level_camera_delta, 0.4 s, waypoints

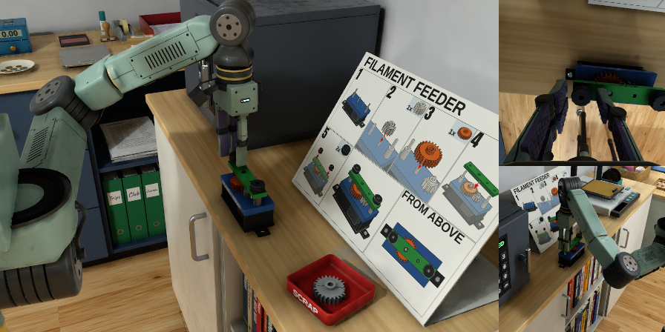R -28 441 823, 0 100 1, 46 1 -89, 38. Base. Camera 1405, 0 50 87, 100 0 0

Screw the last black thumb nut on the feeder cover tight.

R500500501500444500500 B500500500
